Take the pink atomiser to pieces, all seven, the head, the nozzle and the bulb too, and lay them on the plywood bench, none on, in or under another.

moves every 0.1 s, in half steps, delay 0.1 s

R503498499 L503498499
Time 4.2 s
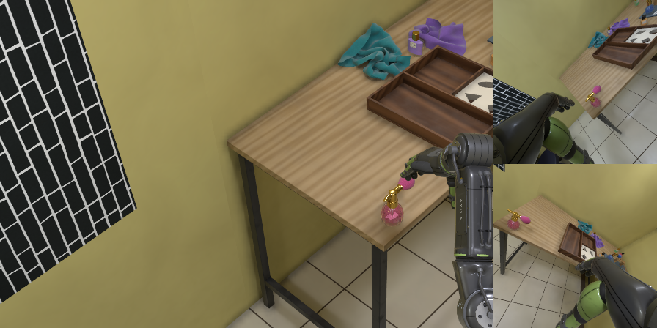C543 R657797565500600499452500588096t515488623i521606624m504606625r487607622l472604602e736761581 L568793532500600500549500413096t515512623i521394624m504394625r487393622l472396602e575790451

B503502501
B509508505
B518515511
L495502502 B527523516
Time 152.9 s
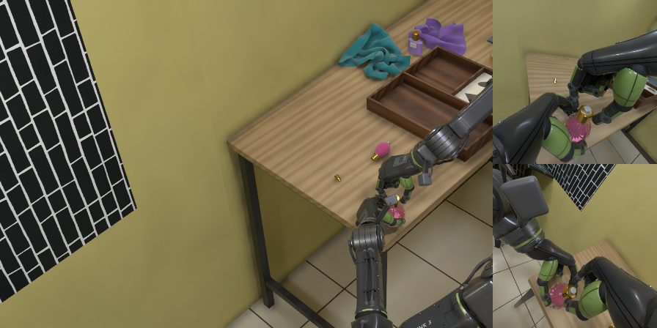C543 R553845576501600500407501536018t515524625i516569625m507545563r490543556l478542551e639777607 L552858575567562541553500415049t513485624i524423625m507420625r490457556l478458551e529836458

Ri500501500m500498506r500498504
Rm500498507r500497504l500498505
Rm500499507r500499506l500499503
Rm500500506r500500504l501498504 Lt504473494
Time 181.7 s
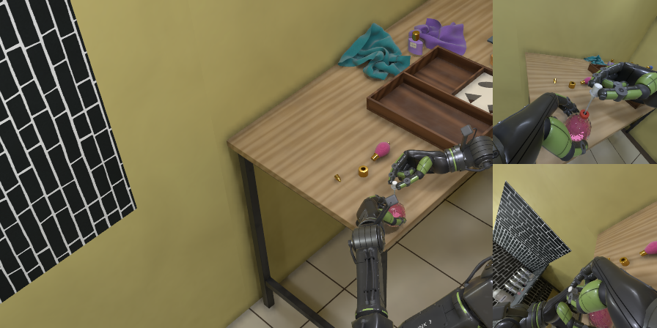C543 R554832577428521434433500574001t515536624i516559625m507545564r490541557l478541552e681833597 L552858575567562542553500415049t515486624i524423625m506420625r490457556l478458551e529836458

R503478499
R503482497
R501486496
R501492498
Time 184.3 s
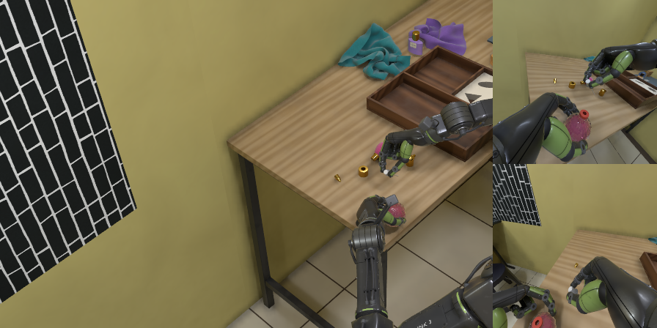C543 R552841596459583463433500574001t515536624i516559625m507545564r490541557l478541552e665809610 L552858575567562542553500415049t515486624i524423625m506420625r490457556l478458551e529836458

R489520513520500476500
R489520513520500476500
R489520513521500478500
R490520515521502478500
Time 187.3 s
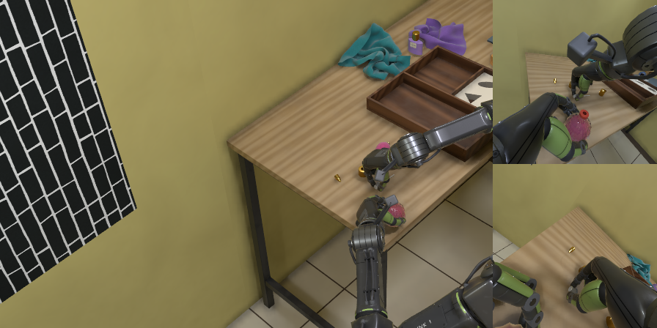C543 R546862605504600504433500574000t515537624i516560625m507545564r490542558l478541552e636805603 L552858575567562542553500415049t515486624i524423625m506420625r490457556l478458551e529836458

R502504501
R503498499
hold
R502498501
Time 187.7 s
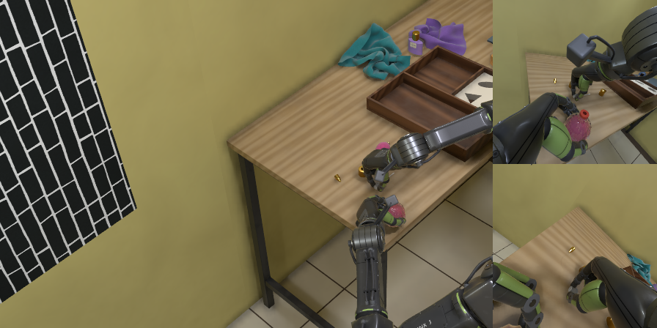C543 R546863605504600504433500574000t515537624i516559625m507545564r490542558l478541552e636805603 L552858575567562542553500415049t515486624i524423625m506420625r490457556l478458551e529836458

hold
hold
hold
Rt500504499i500496499
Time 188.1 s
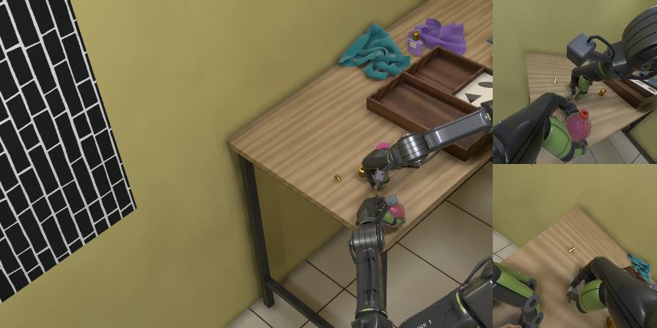C543 R546863605504600504433500574000t515537624i516559625m507545564r490542558l478541552e636805603 L552858575567562542553500415049t515486624i524423625m506420625r490457556l478458551e529836458

Rt500501500i500499500
Rt500498500i500502500
hold
hold
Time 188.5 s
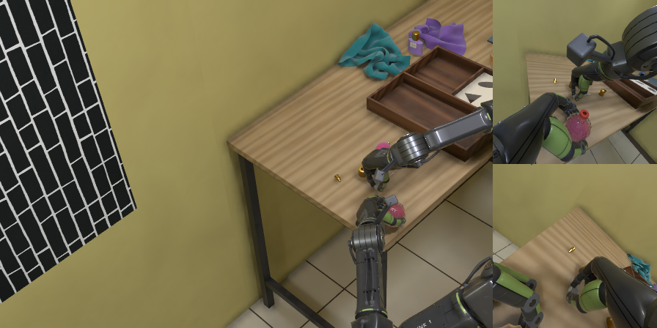C543 R546863605504600504433500574002t515536625i515561626m507545564r490542558l478541552e636805603 L552858575567562542553500415049t515486624i524423625m506420625r490457556l478458551e529836458

hold
R503496499t500496500i499504500
Rt500497500
R503494499t500491500i499507500m500500502r500500502l500500502
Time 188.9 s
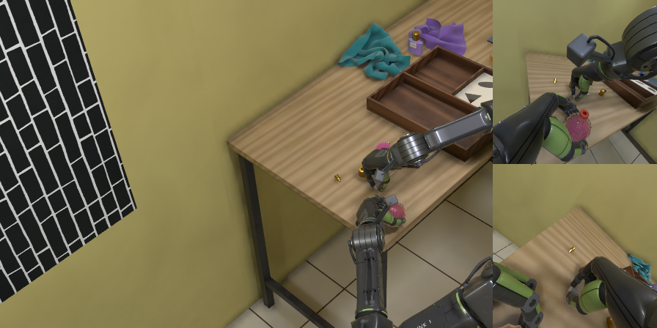C543 R546863605504600504433500574004t515534624i516562626m507545564r490542558l478541552e636805603 L552858575567562542553500415049t515486624i524423625m506420625r490457556l478458551e529836458

R503496499i500504500m500501504r500498503l500500503
Rm500499506r500498506l500499503
Rm499500504r500499505l501497504
Rr500500504
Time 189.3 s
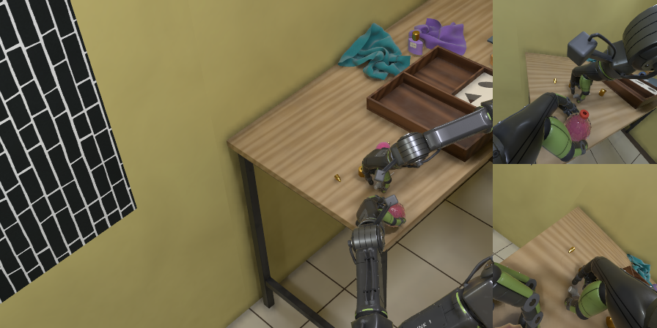C543 R546862605504600504433500574016t515526624i515568626m507545568r490540561l478541554e636805603 L552858575567562542553500415049t515486624i524423625m506420625r490457556l478458551e529836458

Rm499500502r500500502l501499504
Rm500500502r500500502l500500502
Rm500500502
Rm500500502l500500501
Rm500500502
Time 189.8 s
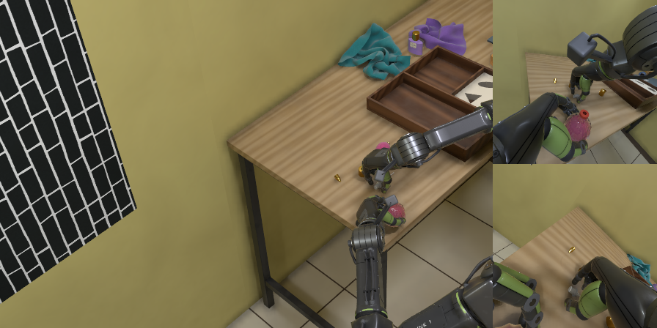C543 R546862605504600504433500574016t515525624i515568626m506544572r490540566l478539559e636805603 L552858575567562542553500415049t515486624i524423625m506420625r490457556l478458551e529836458

hold
R503496499m500500502
R503492499497500501500
R502484501497498503500
R504476501496498505500
R504468500493498508500
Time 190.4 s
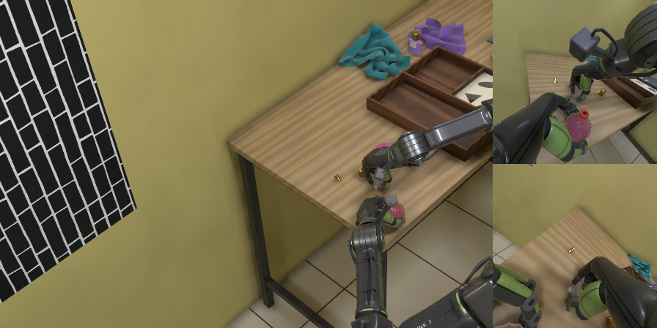C543 R546861604503600502433500574016t515525624i515568626m506544574r490540566l478539560e637804603 L552858575567562542553500415049t515486624i524423625m506420625r490457556l478458551e529836458

R504460500490496509500
R507458494487494510500
R512462481487494510500
R515468474489494513500
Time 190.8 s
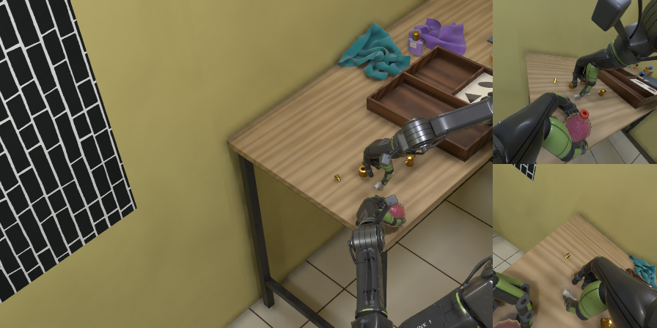C543 R547853604496600495431501572016t515525624i515568626m506544574r490540566l478539560e641802606 L552858575567562542553500415049t515486624i524423625m506420625r490457556l478458551e529836458

R515470472489494513500
R516472470487494510500
R514470469487492510500
R512472468487492512500
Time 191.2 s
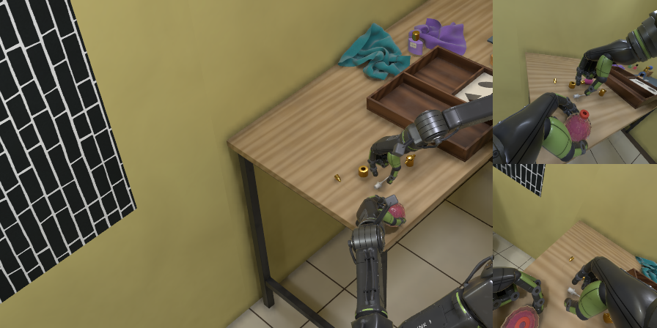C543 R549847597488598486427501569016t515525624i515568626m506544574r490540566l478539560e648801609 L552858575567562542553500415049t515486624i524423625m506420625r490457556l478458551e529836458

R515472467487494512500
R516478465490496509500
R513486460493496506500
R511496455
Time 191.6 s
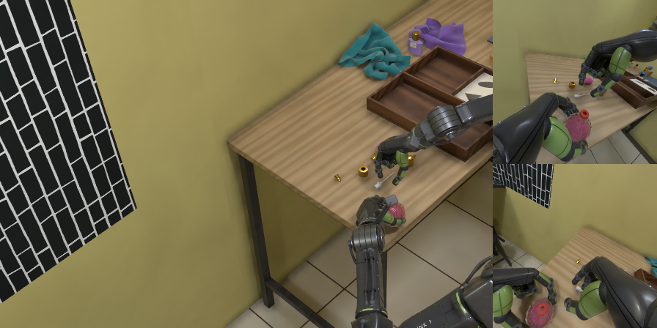C543 R552841590481595477424501565016t515525624i515568626m506544574r490540566l478539560e653802610 L552858575567562542553500415049t515486624i524423625m506420625r490457556l478458551e529836458

R510502452
R509502456
R509500465
R508498473
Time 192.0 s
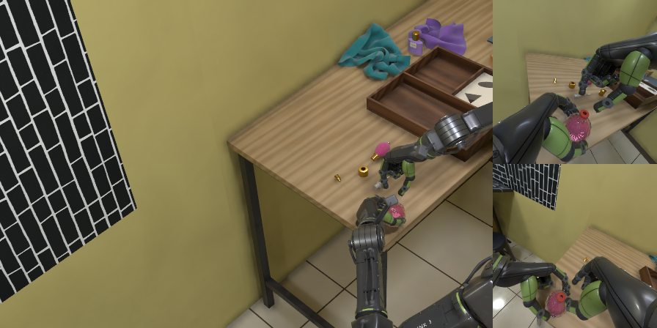C543 R554841580480595476423501564016t515525624i515568626m506544574r490540566l478539560e652803609 L552858575567562542553500415049t515486624i524423625m506420625r490457556l478458551e529836458

R505498483
R502498490
hold
hold
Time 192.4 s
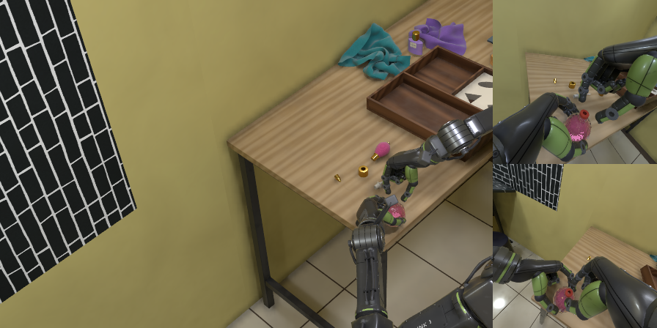C543 R554841576480595475423501564016t515525624i515568626m506544574r490540566l478539560e650804609 L552858575567562542553500415049t515486624i524423625m506420625r490457556l478458551e529836458

hold
R502502501t500501500i500499500
R502506501t500502500i500498500
R503510499t501506499i501494499m500500499r500500499l501501499
R501512498t500501500i500499500m500499500r500500501l500501500
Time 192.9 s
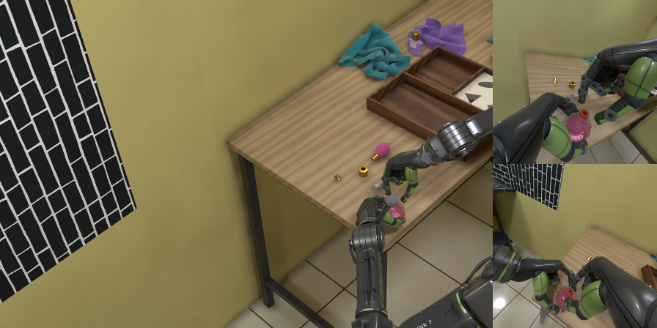C543 R554842576480595475423501564015t515526624i515568626m506544574r490540566l478539560e651804609 L552858575567562542553500415049t515486624i524423625m506420625r490457556l478458551e529836458

R500514500r500500501
R499514502t500499500i499500500m500500501r500500501
R502512501i499500500
R503508499
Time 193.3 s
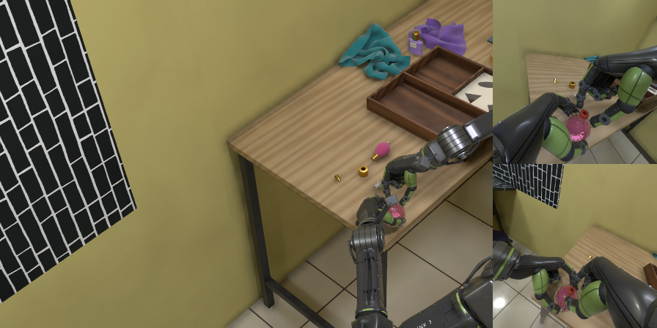C543 R554845576480595475423501564012t515528624i515566626m506543574r490540567l478539560e651806608 L552858575567562542553500415049t515486624i524423625m506420625r490457556l478458551e529836458

hold
hold
hold
R500496500
R500494500t500504500i501495500
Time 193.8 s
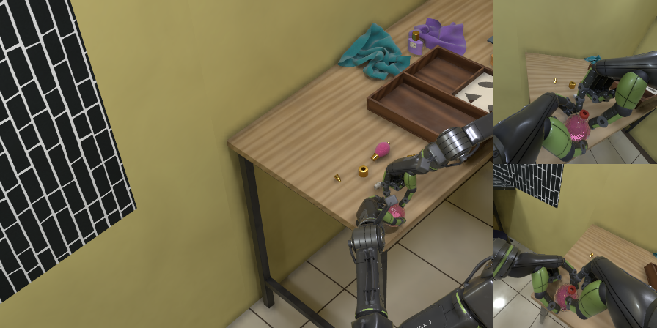C543 R554847576480595475423501564012t515528624i515566625m506544575r490540567l478539560e651806608 L552858575567562542553500415049t515486624i524423625m506420625r490457556l478458551e529836458

hold
Ri501494500
Rt500503500
Rt500501500i500498499r500500499
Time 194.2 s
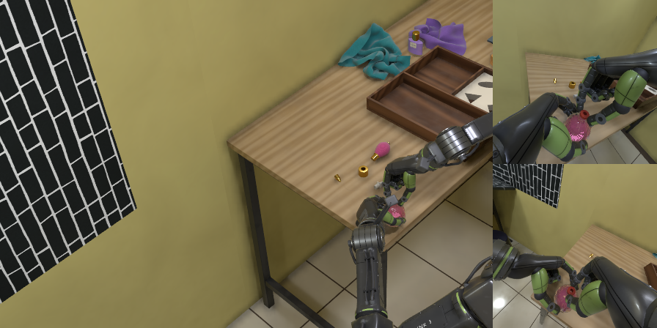C543 R554846576480595475423501564006t515531624i516561626m506544575r490540567l478539560e651806608 L552858575567562542553500415049t515486624i524423625m506420625r490457556l478458551e529836458

Rt500504499i500494498m500500497r500500497l501500498
hold
Rt500505499m500500497r500500497l501500497
Ri501495499m500500497r500500497
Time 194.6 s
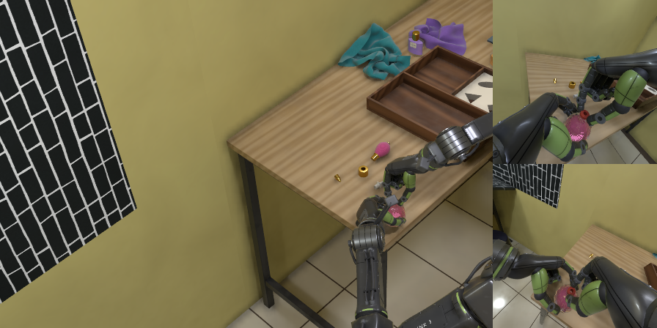C543 R554846576480595475423501564005t515532624i516560625m506544572r490540564l479540558e651806608 L552858575567562542553500415049t515486624i524423625m506420625r490457556l478458551e529836458

Rm500500497r500500497l500500498
Rm500500497r500500497l500500498
hold
Rm500500497r500501498l500501498
hold
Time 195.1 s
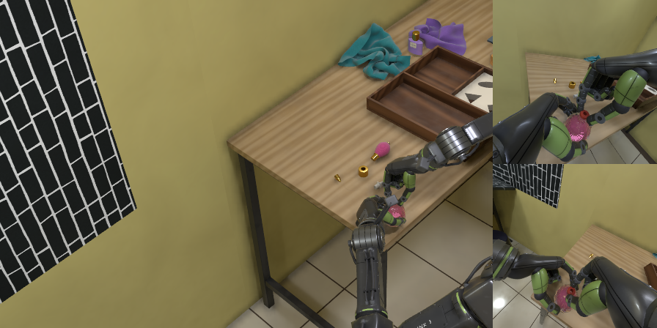C543 R554846576480595475423501564005t515532624i516560626m506544568r490540560l479540555e651806608 L552858575567562542553500415049t515486624i524423625m506420625r490457556l478458551e529836458

R502494501
R502490501
R500482500
R502476501
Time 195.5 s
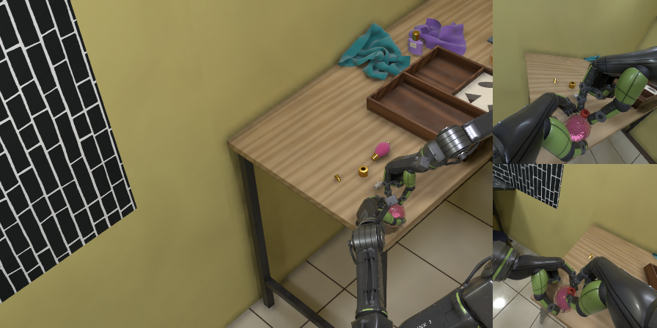C543 R554845576480595475423501564005t515532624i516560626m506544566r490541559l478541554e651806608 L552858575567562542553500415049t515486624i524423625m506420625r490457556l478458551e529836458

R508484512
R516500525
R523508535
R526510538
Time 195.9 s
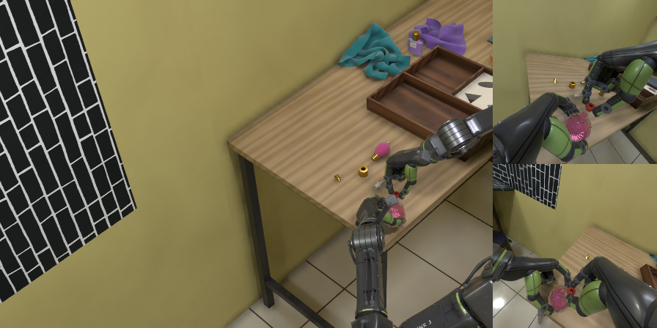C543 R555844580480595476423501564005t515532624i516560626m506544566r490541559l478541554e653804609 L552858575567562542553500415049t515486624i524423625m506420625r490457556l478458551e529836458

R526510538
R522510537
R522510538
R523510539
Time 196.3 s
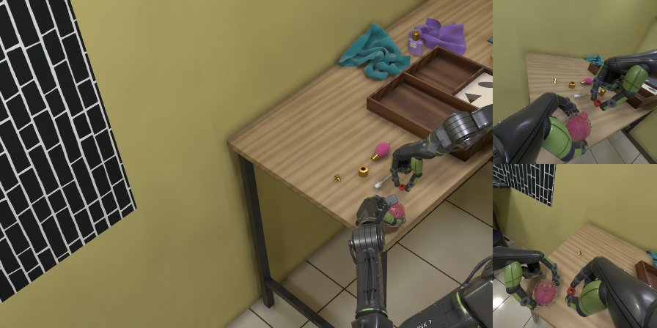C543 R560846589480595475423501564005t515532624i516560626m506544566r490541559l478541554e661804611 L552858575567562542553500415049t515486624i524423625m506420625r490457556l478458551e529836458

R522510537
R520514536
R518522531
R515530521t501505498r500501500
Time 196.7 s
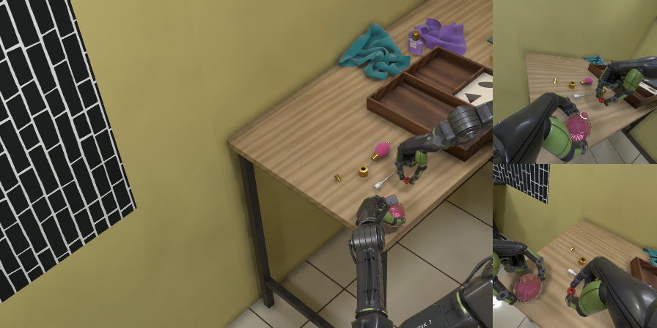C543 R565850597480595475423501564005t515532624i516560626m506544566r490541559l478541554e668804612 L552858575567562542553500415049t515486624i524423625m506420625r490457556l478458551e529836458

R511536517
R509536514
R508528512
R507522509
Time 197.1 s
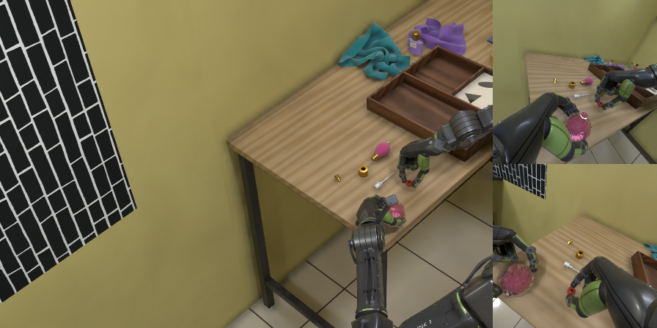C543 R567857601480595475423501564005t515532624i516560626m506544566r490542559l478541554e671807611 L552858575567562542553500415049t515486624i524423625m506420625r490457556l478458551e529836458

R506514507
R504508501
hold
hold
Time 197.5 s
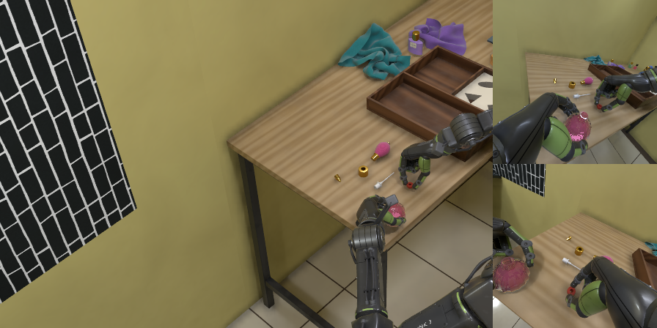C543 R568861602480595475423501564005t515532624i516560626m506544566r490542559l478541554e672809611 L552858575567562542553500415049t515486624i524423625m506420625r490457556l478458551e529836458

hold
Li499512498
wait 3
R501498498
R501500498
R501502498
R501504498
R503504499
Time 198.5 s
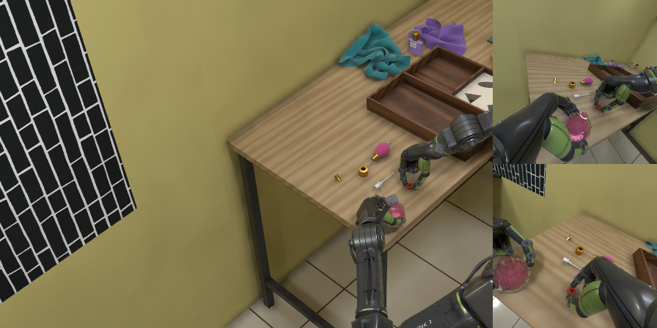C543 R567861602480595475423501564005t515532624i516560626m506544566r490542559l478541554e672809611 L552858575567562542553500415049t515486624i524423625m506420625r490457556l478458551e529836458

R503502499
R503502499
hold
R501502498
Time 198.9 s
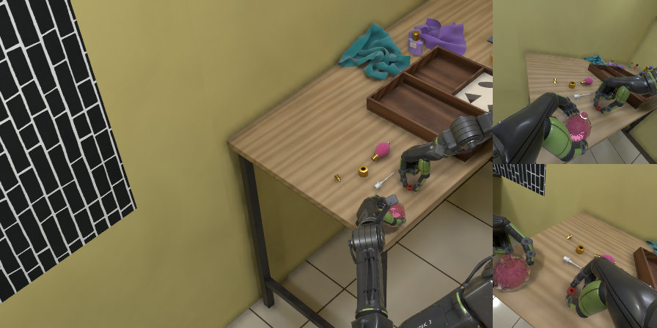C543 R568862602480595475423501564005t515532624i516560626m506544566r490542559l478541554e672809610 L552858575567562542553500415049t515486624i524423625m506420625r490457556l478458551e529836458

R501502498
R503504499
R503504499
R501498498
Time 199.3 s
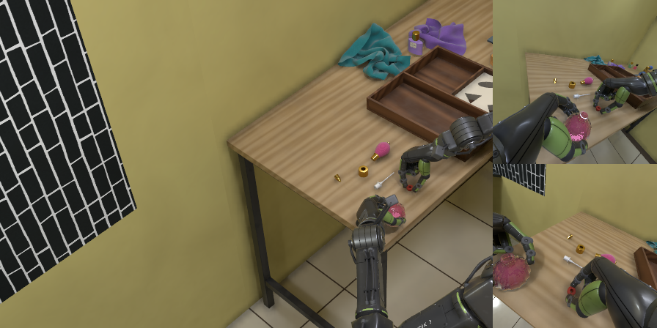C543 R568863602480595475423500564005t515532624i516560625m506544566r490542559l478541554e672810610 L552858575566562542553500415049t515486624i524423625m506420625r490457556l478458551e529836458

hold
hold
hold
hold
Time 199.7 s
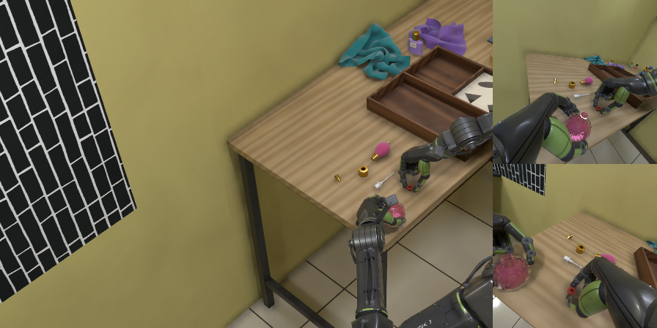C543 R568863602480595475423501564005t515532624i516560625m506544566r490542559l478541554e672810610 L552858575567562542553500415049t515486624i524423625m506420625r490457556l478458551e529836458

hold
R502498501t501504500i500496499 Lt502479497i499509499m499511497
Rt500501500i500499500 Lt501493499i500503499m500504499
Rt500499500i500501500 Lt500501500i500499500m500499500
Rt500498500i500502500 Lt500503500i500497500m501497500
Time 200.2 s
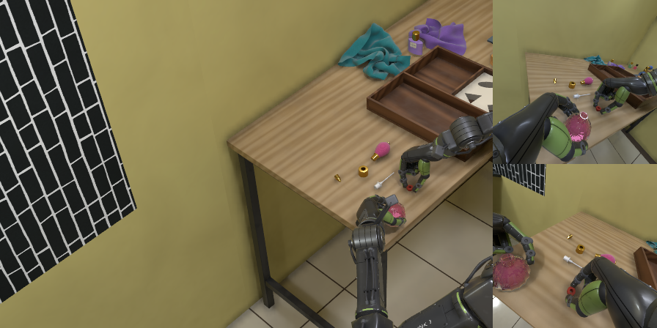C543 R568863602480595475423501564006t516531624i516560626m506544566r490542559l478541554e672810610 L552858575566562542553500415051t515487624i524422625m506420625r490457556l478458551e529836458

Lt500504500i500495500m500495500
Rt500499500 Lt500505500i500494500m500494500r500502504l500501504
Lt500503500i500496500m500498500l500501503
Ri500501500 Lt500501500r500502507l501502506
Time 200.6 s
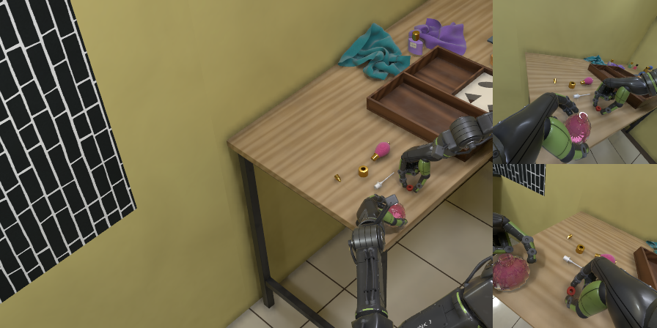C543 R568863602480595475423501564008t516530624i516561626m506544566r490542559l478541554e672810610 L552858575567562542553500415061t515491624i524416625m506414625r490458558l478459553e529836458

Rt500496500i500507500 Lt500505500i500494500m500496500r500500504l500501503
Rt500489500i500514500m500500502r500499503l500500502 Lt500511500i500487500m500488500r500500504l500500503
Ri499512500m500501504r500498503l500500503 Lm500489500l500500502
Rt500492500m500500506r500498504 Lr500500502
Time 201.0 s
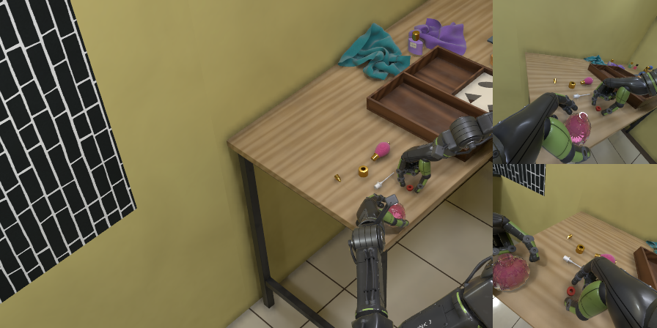C543 R568863602480595475423501564019t515523624i516570626m506544567r490541561l478541555e672810610 L552858575567562542553500415077t515499624i524407626m506407626r490459563l478460557e529836458

Rt500498500i499503500m500499505r500499503 Lr500500502
Rm500499504l500500502 Ll501500501
Rr500500502 Lr500501501
hold
Rr500501501l500499501
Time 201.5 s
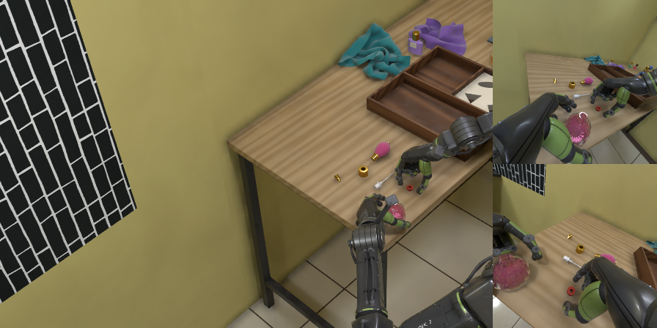C543 R568863602480595475423501564025t515519624i515575625m506543574r490540565l478540558e672810610 L552858575567562542553500415085t515503624i524403625m506403625r490460566l479461559e529836458

Rr500501501l501499502
hold
L501498498
R501494498 L497496497
R501486496t500499500i500502500 L494490493t500501500i500499500m500498500
R501476496i500501500 L485482488
R503466499t500497500i500502500 L479476483t500503500i500497500m500497500
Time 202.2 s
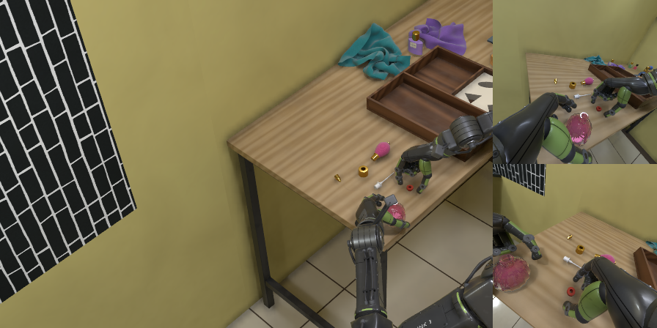C543 R568862602480595475423501564025t515519624i515576625m506543574r490540566l479539560e672809610 L552857574567562541553500415085t515503624i524403625m506403625r490460566l479461559e529835457

R503456499 L469470479i500498500
R503448499t500495500i500504500 L464464477t501503500i500497500m500497500
R505444498 L459458473
R510444497t500495500i500505500 L459458469t500502500i500498500m500497500
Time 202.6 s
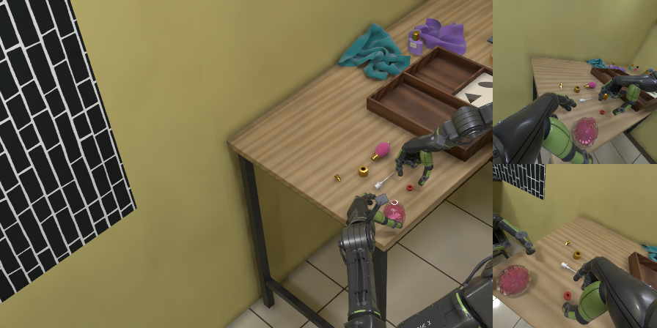C543 R568853602480595476423501564030t515516624i515578625m506543574r490540566l479539560e673805612 L545851570566562542553500415092t515507624i524400625m506400626r490460566l479461559e526831453

R522450498t500494500i500505500 L466458461
R534456496i500505500 L476460452t500502500i500499500m500498500
R540458492t500492500i500507500 L479462449
R542456493t500495500i500505500 L477462448t500501500i500499500m500499500
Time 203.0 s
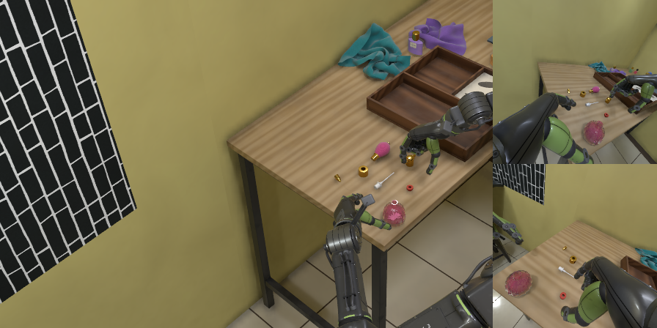C543 R572842602480595476424501564039t515510624i515584625m506543574r490540566l479540560e677800613 L537843562566562542553500415096t515509624i524397625m506397626r490460566l479460559e523824445

R541458494t500491500i500508500 L477464448t500501500
R539460494t500495500i500505500 L477464448i500499500m500498500
R537460493t500491500i500509500 L479464449
R539458494t500495500i500505500 L479462449t500501500i500498500
